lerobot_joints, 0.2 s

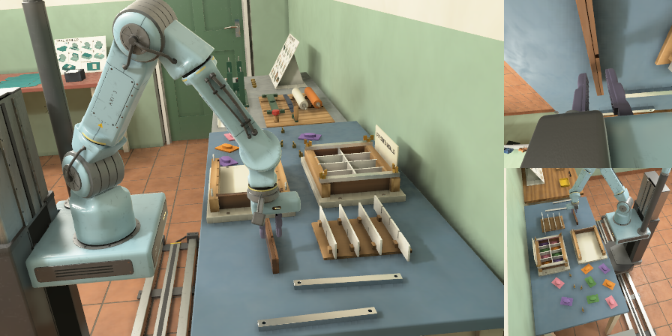R joints 40 32 25 122 -35 36 -97, 456 -148 64, 0 0 -100, 100 3 0, 24. Torso joints 531. Base. Camera 409 -1046 603, 3 92 -39, 100 -6 -7
{"j1.pos": 39.7, "j2.pos": 32.4, "j3.pos": 24.6, "j4.pos": 121.7, "j5.pos": -34.7, "j6.pos": 36.0, "j7.pos": -97.4, "grip.pos": 33, "t1.pos": 530.5, "forward.pos": 0.0, "left.pos": 0.0, "turn_left.pos": 0.0}

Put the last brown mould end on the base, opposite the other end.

{"j1.pos": 39.5, "j2.pos": 32.6, "j3.pos": 24.3, "j4.pos": 121.9, "j5.pos": -34.9, "j6.pos": 35.5, "j7.pos": -97.0, "grip.pos": 33, "t1.pos": 530.5, "forward.pos": 0.0, "left.pos": 0.1, "turn_left.pos": 0.0}
